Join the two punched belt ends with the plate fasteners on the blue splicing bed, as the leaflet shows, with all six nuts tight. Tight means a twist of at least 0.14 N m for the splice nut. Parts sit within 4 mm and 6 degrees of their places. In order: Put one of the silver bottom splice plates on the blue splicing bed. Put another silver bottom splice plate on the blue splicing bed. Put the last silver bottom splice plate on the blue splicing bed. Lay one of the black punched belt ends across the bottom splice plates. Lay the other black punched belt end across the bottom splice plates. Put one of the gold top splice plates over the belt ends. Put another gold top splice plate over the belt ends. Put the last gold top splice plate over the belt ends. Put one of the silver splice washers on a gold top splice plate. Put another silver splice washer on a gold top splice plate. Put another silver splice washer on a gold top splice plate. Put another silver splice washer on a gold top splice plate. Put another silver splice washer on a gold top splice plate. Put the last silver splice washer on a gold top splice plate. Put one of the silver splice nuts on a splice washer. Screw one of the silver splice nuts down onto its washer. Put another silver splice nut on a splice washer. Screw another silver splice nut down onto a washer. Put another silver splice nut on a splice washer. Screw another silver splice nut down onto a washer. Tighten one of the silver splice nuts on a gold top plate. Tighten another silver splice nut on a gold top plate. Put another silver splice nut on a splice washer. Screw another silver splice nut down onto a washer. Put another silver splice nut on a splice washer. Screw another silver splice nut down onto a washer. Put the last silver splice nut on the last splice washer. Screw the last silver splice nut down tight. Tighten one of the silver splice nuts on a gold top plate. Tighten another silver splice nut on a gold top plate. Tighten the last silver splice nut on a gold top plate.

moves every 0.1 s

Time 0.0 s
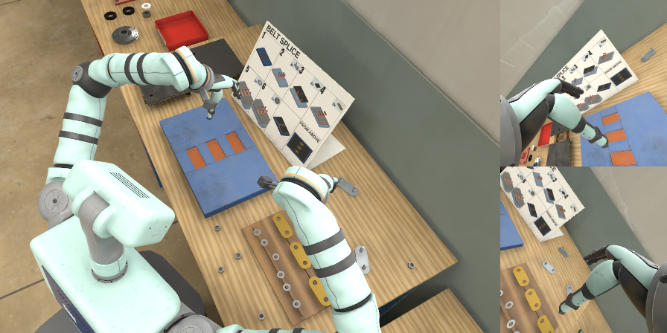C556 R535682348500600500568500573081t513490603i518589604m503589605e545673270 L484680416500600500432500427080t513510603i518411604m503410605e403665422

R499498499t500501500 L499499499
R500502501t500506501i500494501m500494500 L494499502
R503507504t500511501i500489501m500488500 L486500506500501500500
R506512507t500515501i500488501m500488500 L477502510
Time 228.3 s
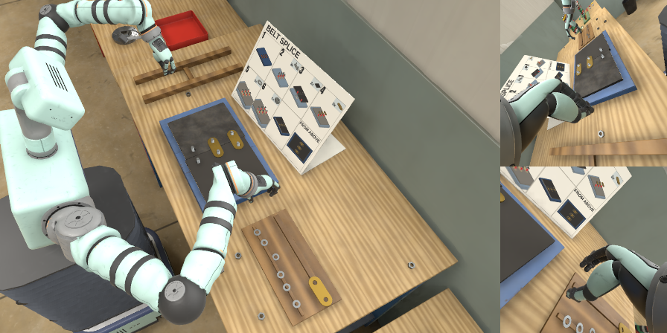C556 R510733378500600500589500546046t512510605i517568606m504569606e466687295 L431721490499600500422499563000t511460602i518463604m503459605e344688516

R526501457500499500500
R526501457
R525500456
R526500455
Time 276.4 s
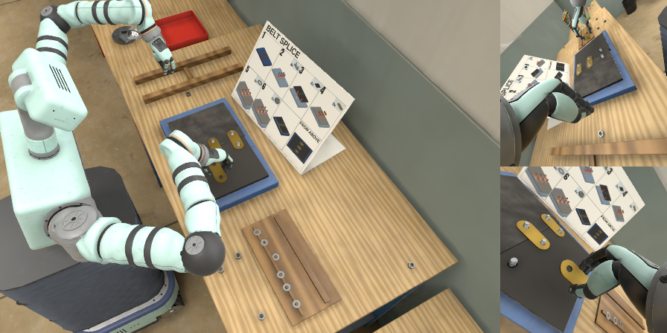C556 R477733401500600500590500544030t512517604i518559606m503560605e476683319 L431721490499600500422499563000t511460602i518463604m503459605e344690516

R471498532500501500500
R472499532
R473500530
R476501526
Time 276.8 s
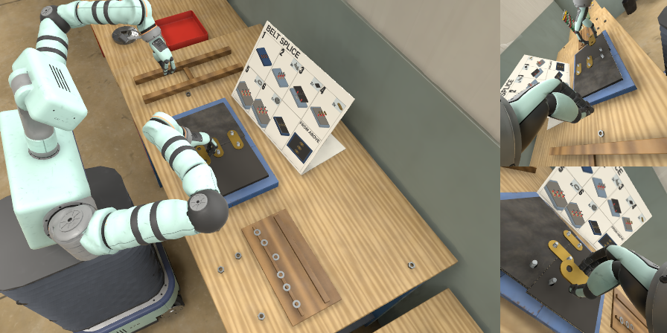C556 R463733417500600500590500543030t512517604i518559606m503560605e477679339 L431721491499600500422499563000t511460602i518463604m503459605e344690516

R480505521
R484509517
R490511511
R494512506
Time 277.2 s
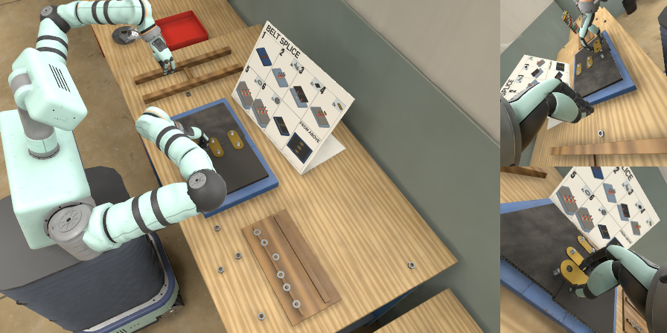C556 R457738425500600500590500543030t512517604i518559606m503560605e476679352 L431721491499600500422499563000t511460602i518463604m503459605e344690516

R496510504501501500500
R497507502
R498503500
R499500499
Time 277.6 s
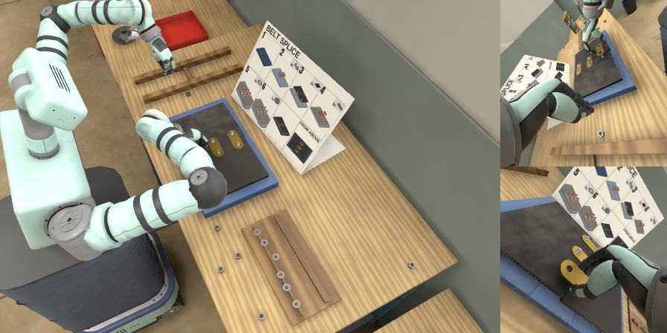C556 R456741426500600500590500543030t512517604i518559606m503560605e476681355 L431721491499600500422499563000t511460602i518463604m503459605e344690516

hold
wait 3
R500498498
R500499497
hold
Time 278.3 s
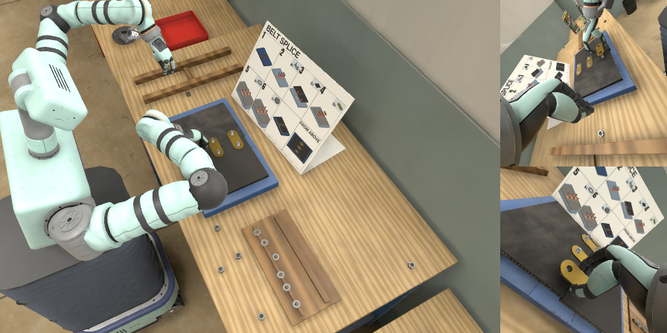C556 R457741425500600500590500543030t512517604i518559606m503560605e476681354 L431721491499600500422499563000t511460602i518463604m503459605e344690516

hold
R499498499
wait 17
R500499499
R500500499500499500500
R499501499
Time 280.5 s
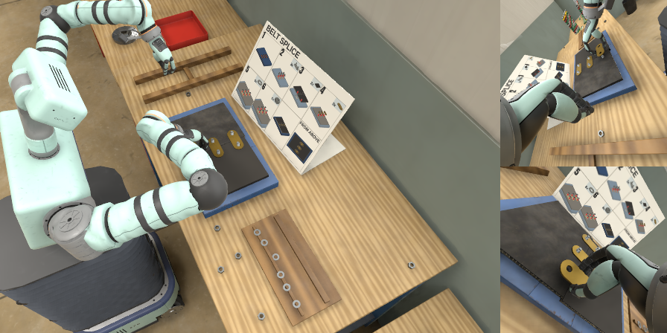C556 R457742426500600500590500543030t512517604i518559606m503560605e476681354 L431721491499600500422499563000t511460602i518463604m503459605e344690516

R499501499
R499502500
R499502500
R500501499
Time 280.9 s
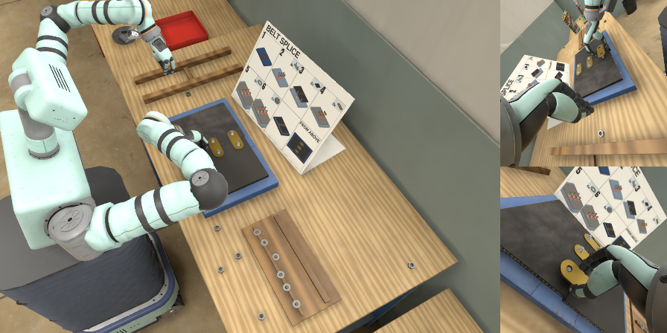C556 R457743426500600500590500543030t512517604i518559606m503560605e476682355 L431721491499600500422499563000t511460602i518463604m503459605e344690516

R500501498
R500502498
R500502499
R500502499
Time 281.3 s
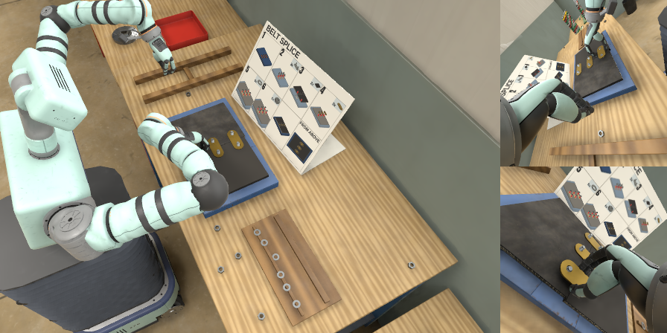C556 R457745426500600500590500543030t512517604i518559606m503560605e476683355 L431721491499600500422499563000t511460602i518463604m503459605e344690516

hold
hold
R499499499
hold
hold
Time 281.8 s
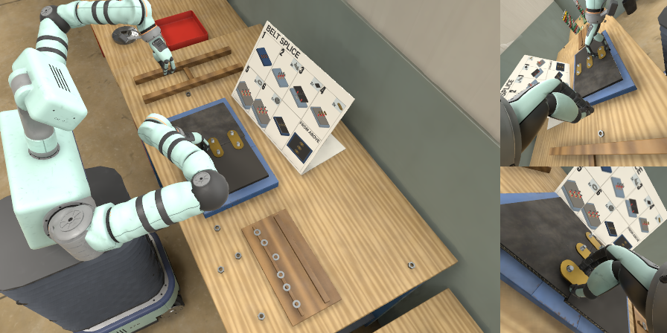C556 R457745426500600500590500543030t512517604i518559606m503560605e477684355 L431721491499600500422499563000t511460602i518463604m503459605e344690516

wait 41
Rt500506499i500496499m500498499
Rt500501500i500499500m500499500
Rt500499500i500501500m500501500
Rt500498500i500502500m500502500
Rt500498500i500503500m500503500
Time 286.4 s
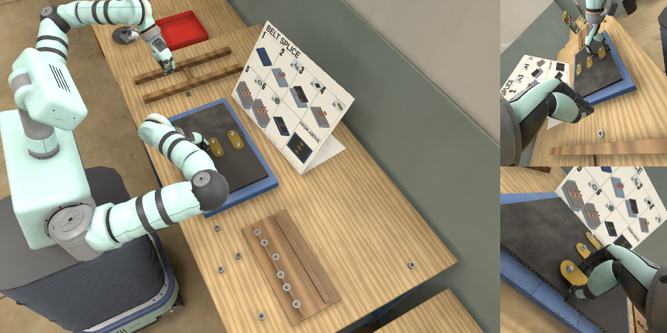C556 R457745426500600500590500543033t512515605i518561606m503561605e477684355 L431721491499600500422499563000t511460602i518463604m503459605e344690516

Rt500498500i500503500m500503500
Rt500494500i500508500m500507500
Rt500495500
Ri500505500
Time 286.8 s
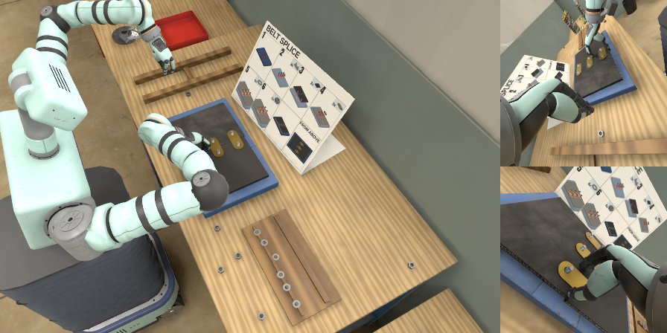C556 R457745426500600500590500543045t512510605i518568606m503568606e477684355 L431721491499600500422499563000t511460602i518463604m503459605e344690516

Ri500501500
Rt501500500
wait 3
R499494498
R499486498
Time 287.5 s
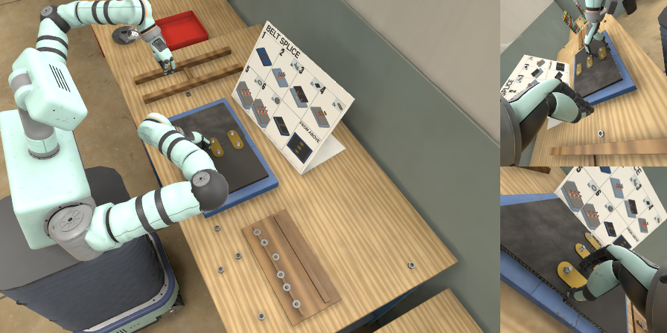C556 R457744426500600500590500543046t513510605i518569606m503569605e476683355 L431721491499600500422499563000t511460602i518463604m503459605e344690516

R501479497e499492494
R503474494499500500500e499490490
R509476486
R516483475
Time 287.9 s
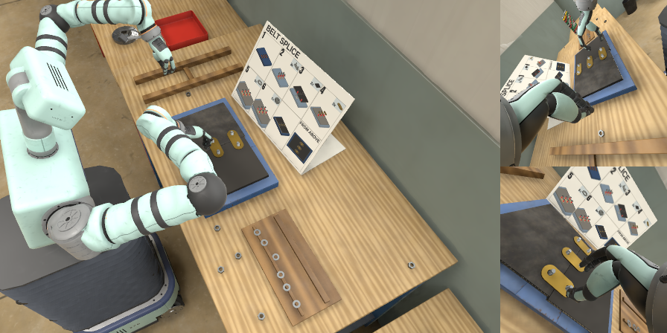C556 R460734422500600500590500543046t513510605i518569606m503569605e476678349 L431721491499600500422499563000t511460602i518463604m503459605e344689516

R523492467
R529498463500499500500
R531500461
R531500460
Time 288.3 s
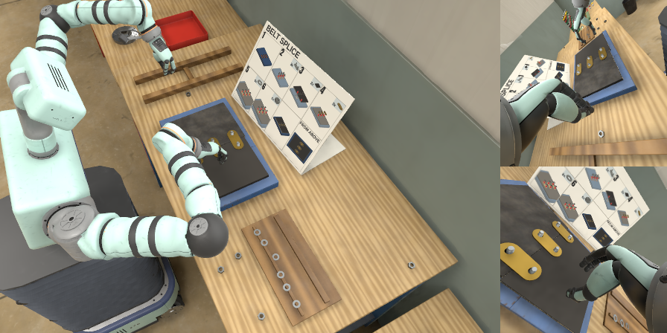C556 R473733406500600500590500544046t513510605i518569606m503569605e477681327 L431721491499600500422499563000t511460602i518463604m503459605e344689516

R531501461
R530502462
R529501461
R529500459
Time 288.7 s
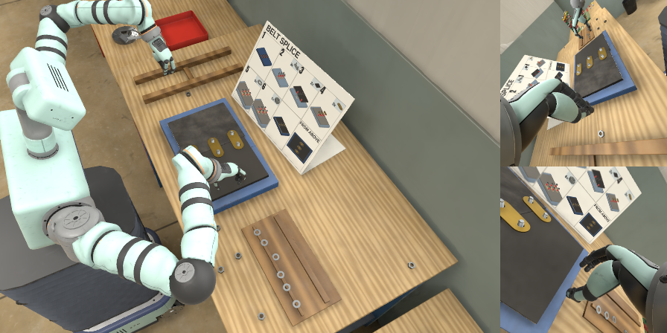C556 R487735389500600500590500544046t513510605i518569606m503569605e472685305 L431721491499600500422499563000t511460602i518463604m503459605e344689516

R529500459
R528499460
R525501462500499500500
R522506466
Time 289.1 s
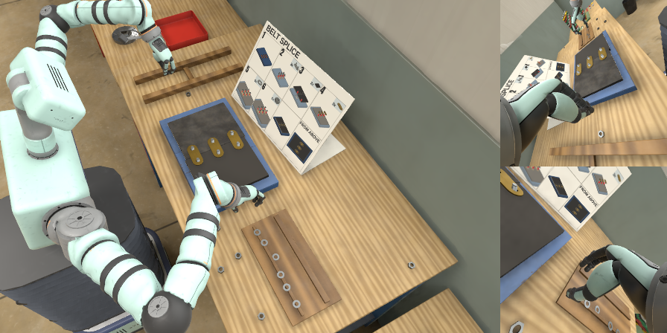C556 R498735373500600500589500545046t513510605i518569606m503569605e461685289 L431721490499600500422499563000t511460602i518463604m503459605e344689516

R518510471
R513513477
R508514483
R505512488
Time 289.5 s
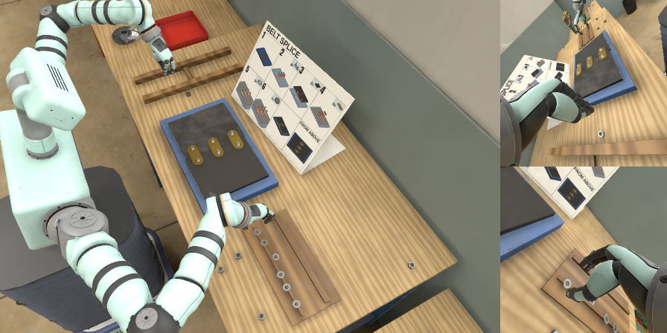C556 R504742362500600500589500545046t513510605i518569606m503569605e456686284 L431721490499600500422499563000t511460602i518463604m503459605e344689516

R503508493
R500502497
R499499499
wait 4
R499498500
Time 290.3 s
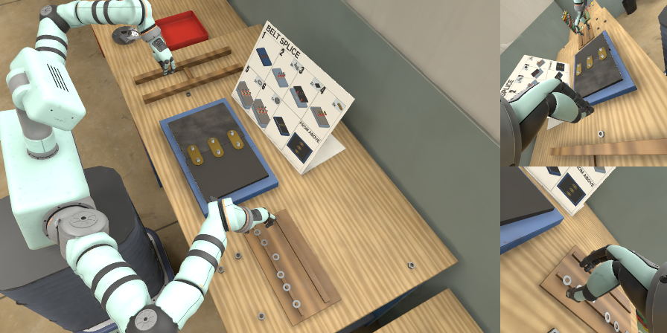C556 R505744361500600500589500545046t513510605i518569606m503569605e455686283 L431721490499600500422499563000t511460602i518463604m503459605e344689516

R499498501
hold
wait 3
Rt500497500i499504500m500495498
Rt500491501i498511501m501481489
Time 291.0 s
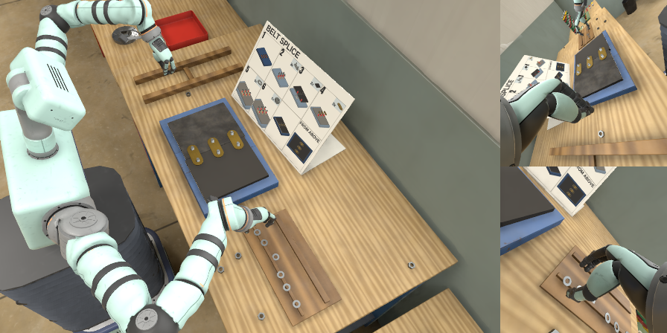C556 R505744362500600500589500545046t513510605i518569606m503568605e455686283 L431721490499600500422499563000t511460602i518463604m503459605e344689516

Rt500484500i496517499m501471474
Rt500483499i496515498m501476466
Rt500488498i497509498m501487472
hold
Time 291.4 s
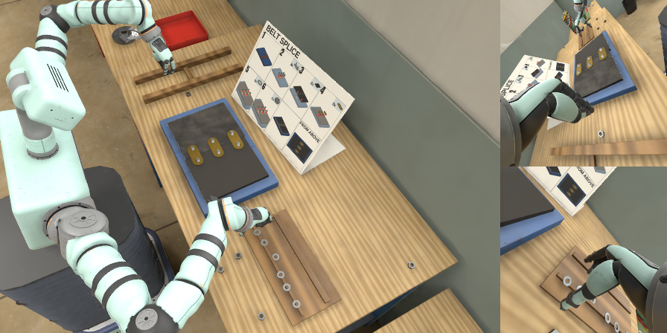C556 R505744362500600500589500545058t513492604i513588604m504538571e455686283 L431721490499600500422499563000t511460602i518463604m503459605e344689516

Ri499501499m501498494
Rm500499495
hold
Ri500503499
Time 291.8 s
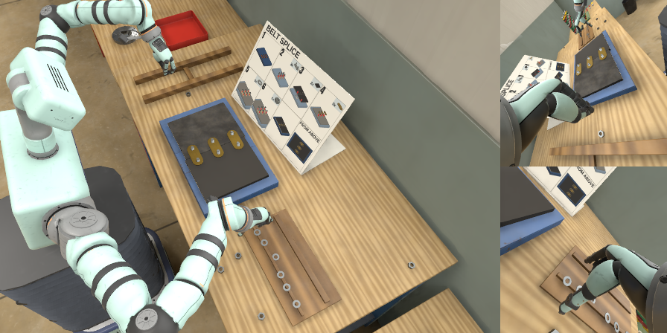C556 R505744362500600500589500545059t513490603i513585605m505536563e455686283 L431721490499600500422499563000t511460602i518463604m503459605e344689516

Rm500500499
hold
hold
hold
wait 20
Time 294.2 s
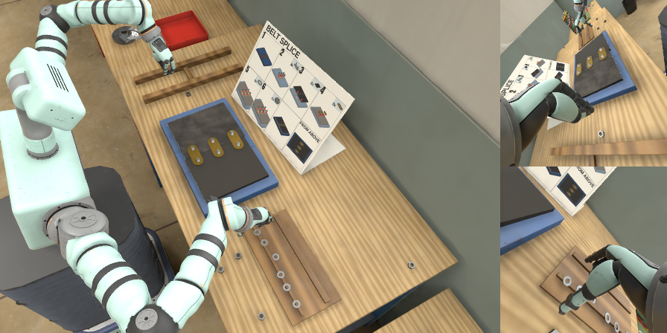C556 R505744362500600500589500545060t513490603i513588604m505536563e455686283 L431721490499600500422499563000t511460602i518463604m503459605e344689516

R499502499t500502501i500498501
R500505500t500507501i500493499
R500508500t500510498i500488493
R500510499t500512494i500487489
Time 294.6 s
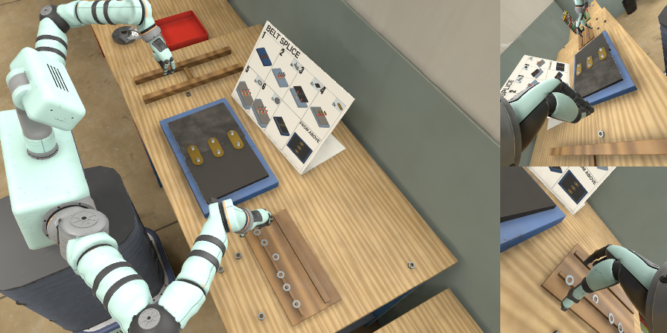C556 R505747362500600500589500545048t512496603i513576602m505536563e456687283 L431721490499600500422499563000t511460602i518463604m503459605e344689516

R500510500i500489488
R500510500i501490492
R500511500t497498492i501491496
R500510500500500499500i500498499
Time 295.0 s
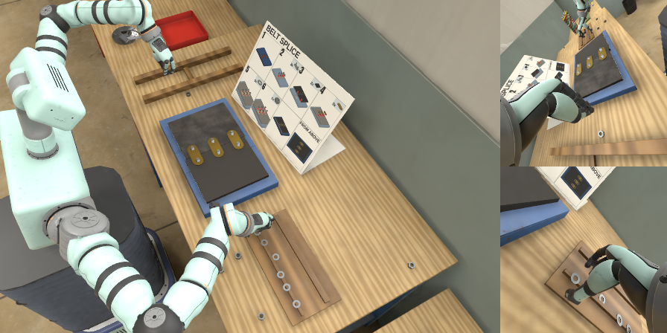C556 R506752362500600500589500545030t514508601i514564591m505536563e457689284 L431721490499600500422499563000t511460602i518463604m503459605e344689516

R499509500t499499488i500497500
R499508500t499506492
R499506500t500510495
R498504499t500501500i501498499m500500499
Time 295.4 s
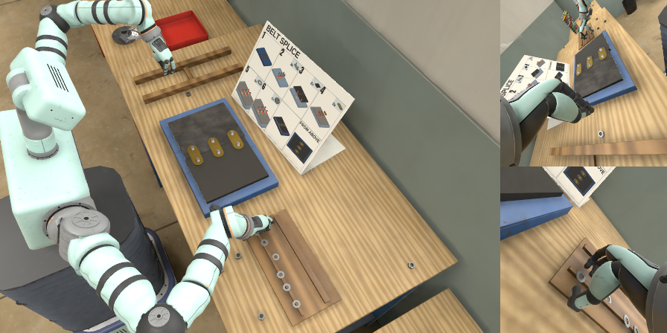C556 R506756362501600500589500545024t513513591i514562591m505536562e458691284 L431721490499600500422499563000t511460602i518463604m503459605e344689516

R498502499t500497500i500499500m501500500
Rt501502499m501500500
Rt500503498i500499500m500500501
Rt500506498i500497499m500500498
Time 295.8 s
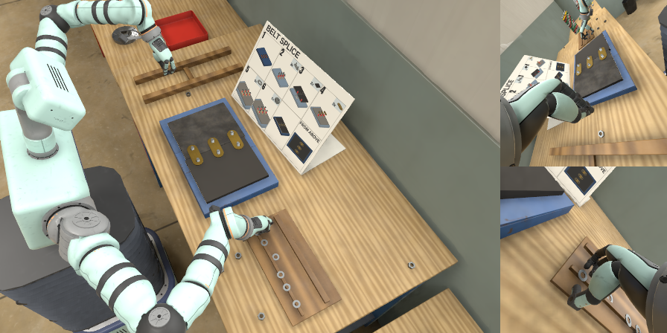C556 R506757362500600500589500545022t513514591i514561591m506536563e458691284 L431721490499600500422499563000t511460602i518463604m503459605e344689516

Ri500501500m499500500
Rt500502500i500499500
Ri500502501m500500501
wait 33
R500499499
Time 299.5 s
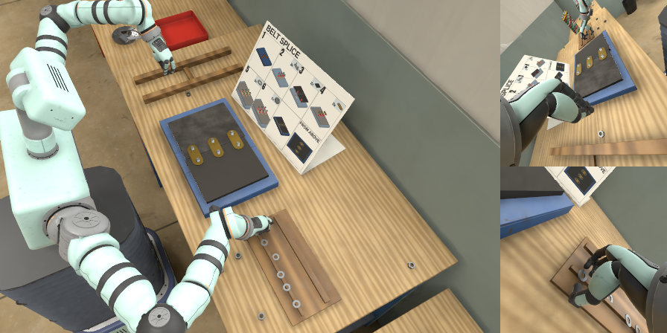C556 R506757362501600500589500545020t513517591i514561592m505536562e458691284 L431721490499600500422499563000t511460602i518463604m503459605e344689516

hold
R500499499
hold
hold
R499499500
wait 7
Rt501501500i500499500
Rt501505500i500495500
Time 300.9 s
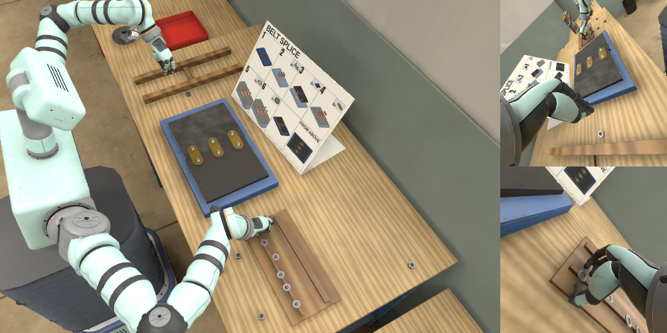C556 R506757362501600500589500545019t514517591i514561592m505536562e458691284 L431721490499600500422499563000t511460602i518463604m503459605e344689516

hold
Ri500495500
Rt500502500i501495500
Rt500502500i501495500
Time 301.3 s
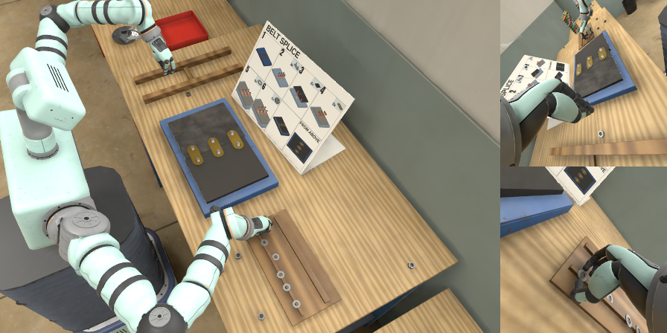C556 R506757362501600500589500545012t514522591i514555592m505536562e458691284 L431721490499600500422499563000t511460602i518463604m503459605e344689516

Rt500502500i501495500
Rt500503500i500495500
Rt500500499i500499499
Rt500502498i500497498m500500498
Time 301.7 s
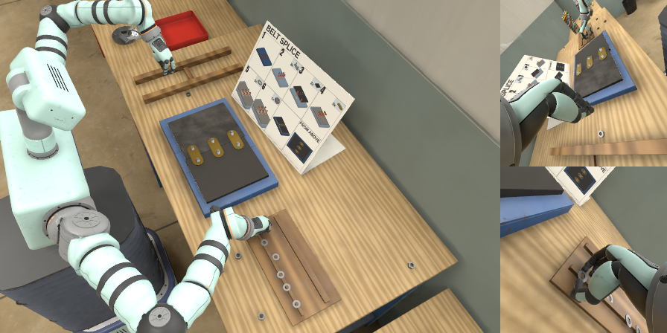C556 R506757362501600500589500545009t514522591i515552592m505536562e458691284 L431721490499600500422499563000t511460602i518463604m503459605e344689516

Rm500500497
Rt501504499i501496499
Rm500500497
Rm500500497
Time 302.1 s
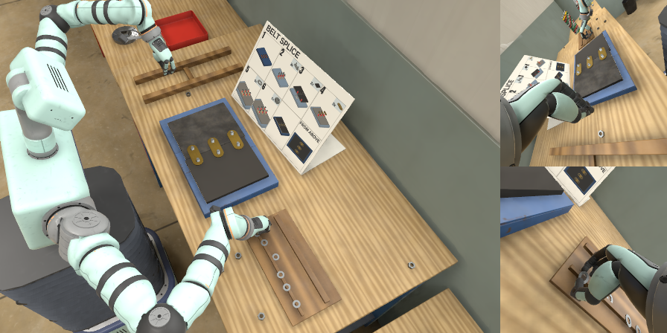C556 R506757362501600500589500545005t515525590i516549591m505537559e458691284 L431721490499600500422499563000t511460602i518463604m503459605e344689516

Rt500503499i500496498
Rt500503499i500497499m500500497
hold
Rt500502500i500498500
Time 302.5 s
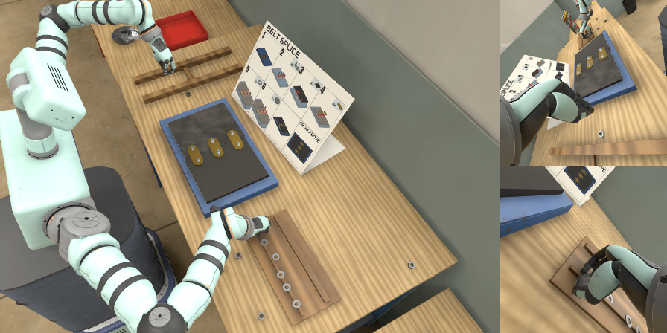C556 R506757362500600500589500545002t515528589i516547590m506537555e458691284 L431721490499600500422499563000t511460602i518463604m503459605e344689516

Rt500502500i500497500m500501499
Rt500502500m500501499
Rt500502500
Rt500503500i501496499
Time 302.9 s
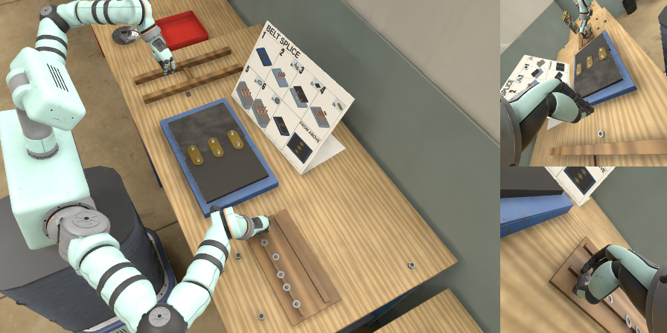C556 R506757362501600500589500545001t515529589i516547591m506537554e458691284 L431721490499600500422499563000t511460602i518463604m503459605e344689516

hold
Ri501496498
hold
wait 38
Rt500501500
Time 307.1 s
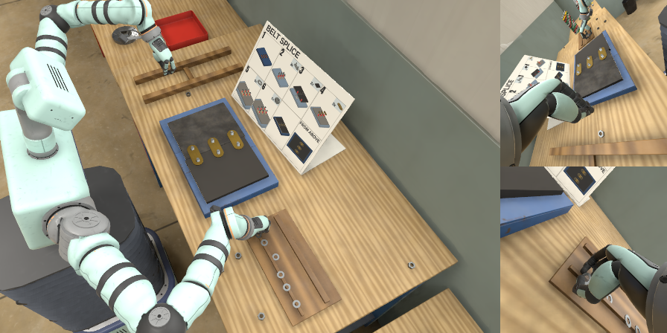C556 R506756362501600500589500545000t515529590i516547592m506538554e458691284 L431721490499600500422499563000t511460602i518463604m503459605e344689516

Ri500498499
Rt500499500i500501500
hold
Rt500498500i500502500
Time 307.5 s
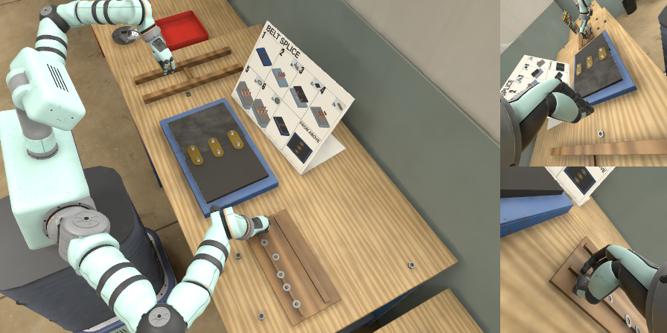C556 R506757362501600500589500545002t515528590i516548591m506538554e458691284 L431721490499600500422499563000t511460602i518463604m503459605e344689516

Rt500497500i500503500
Rt500495500i500506500
Rt499491501i498512500m500499504
Rt499491500i498511500m500500505
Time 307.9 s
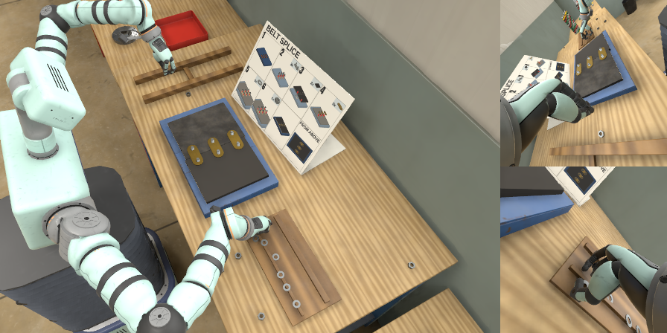C556 R506757362500600500589500545013t514522590i515556592m506537556e458691284 L431721490499600500422499563000t511460602i518463604m503459605e344689516

Rt499494501m500500505
Rm500500504
Rm500499503
hold
hold
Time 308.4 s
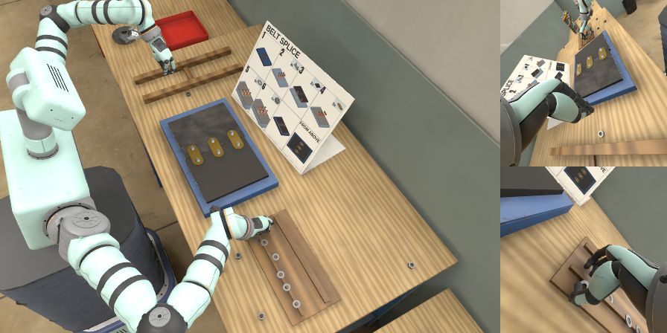C556 R506757362501600500589500545019t514518591i514561591m506536562e458691284 L431721490499600500422499563000t511460602i518463604m503459605e344689516

Rm500500501
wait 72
R500497499
R501496497
R503496496
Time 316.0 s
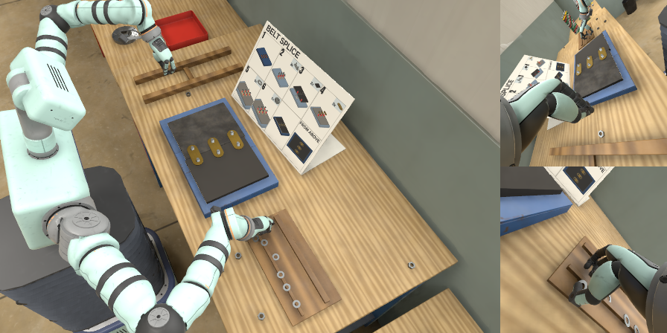C556 R507756361501600500589500545019t514518591i514561591m506536562e458691284 L431721490499600500422499563000t511460602i518463604m503459605e344689516

R506498495
R505500496
R503501498
R501501499
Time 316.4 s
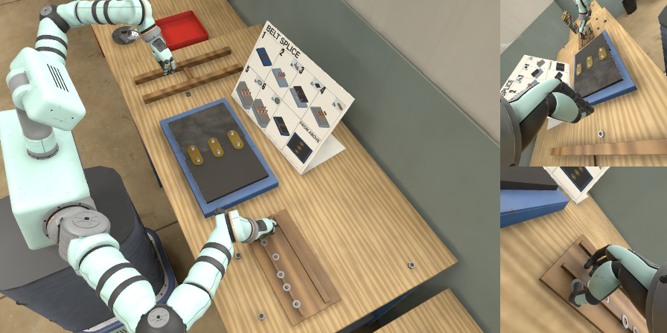C556 R509757360500600500589500545019t514518591i514561591m506536562e458691284 L431721490499600500422499563000t511460602i518463604m503459605e344689516

R500501499
R499501499
hold
R498501499t500499500
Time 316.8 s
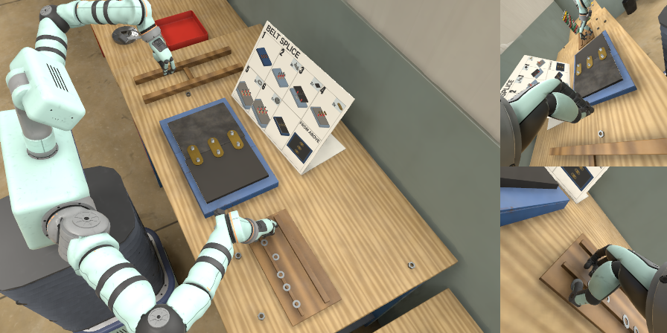C556 R509757360501600500589500545018t514518590i514561591m506536562e458691284 L431721490499600500422499563000t511460602i518463604m503459605e344689516

R497501498
R496501497
R495501497t500498501
Rt500497502
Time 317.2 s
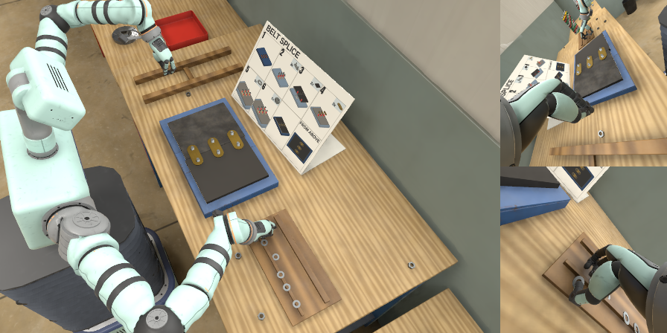C556 R508757359501600500589500545018t513519589i514561591m506536562e457691283 L431721490499600500422499563000t511460602i518463604m503459605e344689516

R498501499
hold
Rt501496502
Rt501495502
Rt501495503
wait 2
Rt501495503
hold
Rt501494503
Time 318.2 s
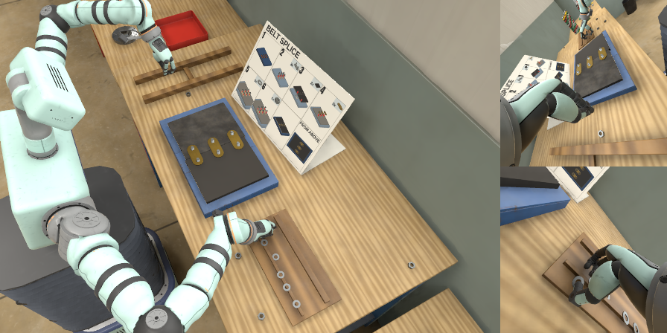C556 R508757359500600500589500545018t514518590i514561591m506536562e457691283 L431721490499600500422499563000t511460602i518463604m503459605e344689516

hold
hold
Rt501493503
hold
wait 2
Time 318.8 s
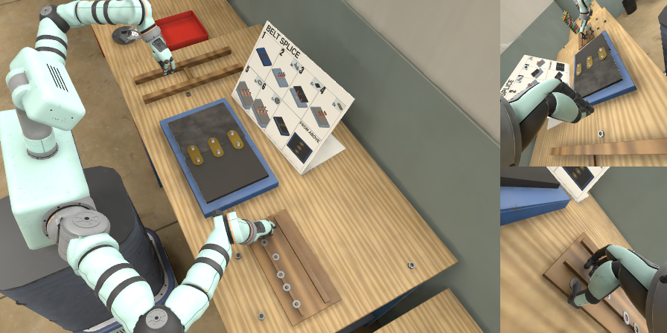C556 R508757359500600499589500545021t514515592i514561591m506536562e457691283 L431721490499600500422499563000t511460602i518463604m503459605e344689516

Rt500497501
Rt500498500
Rt500499500
hold
Rt500499500
Rt500501500
hold
